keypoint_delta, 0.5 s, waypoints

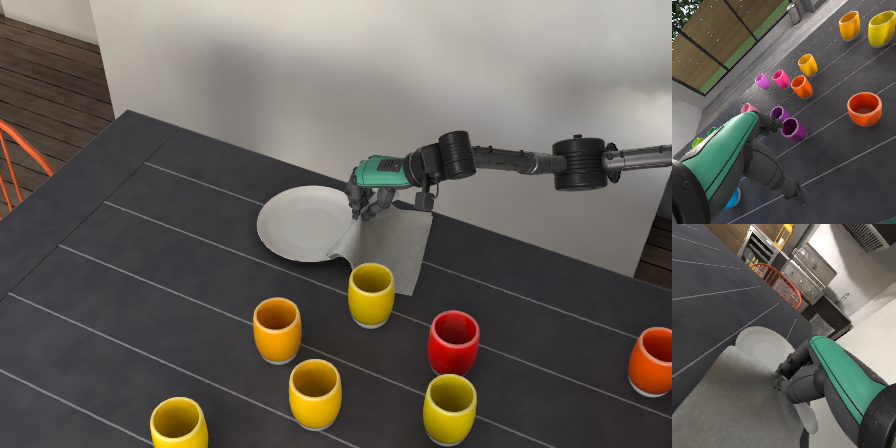R 46 1024 1091, -25 96 9, -91 -27 32, 0, tips 15 36 124, 21 51 126, 4 51 126, -13 47 121, -28 49 109. L 683 859 767, 0 100 0, 45 0 89, 96, tips 15 12 123, 21 -106 124, 4 -106 125, -13 -107 122, -28 -104 102. Camera 1858, 0 69 72, 100 0 0

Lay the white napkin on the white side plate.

R423513530466492507467486505t507544474i497474487m501486493r500500500l500501500 L500501500
